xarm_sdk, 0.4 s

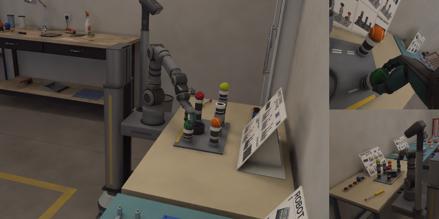R 339 -330 98, 0 0 -100, 64 -77 0, 42, tips 13 10 105, 19 65 105, 3 64 105. Base. Camera 585 -1716 701, -24 90 -36, 96 28 5
arm.set_servo_cartesian([338.7, -329.7, 98.0, 179.8, 0.0, 39.6])
arm.set_gripper_position(439)
arm.move_thumb(12.7, 10.3, 104.5)
arm.move_index(18.5, 64.9, 105.3)
arm.move_middle(2.8, 64.2, 105.4)
base.move(0.0, 0.0, 0.0)

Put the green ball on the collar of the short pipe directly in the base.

arm.set_servo_cartesian([339.0, -329.1, 99.9, 179.8, 0.0, 39.6])
arm.set_gripper_position(461)
arm.move_thumb(12.7, 9.3, 104.5)
arm.move_index(18.5, 65.9, 105.3)
arm.move_middle(2.9, 65.3, 105.4)
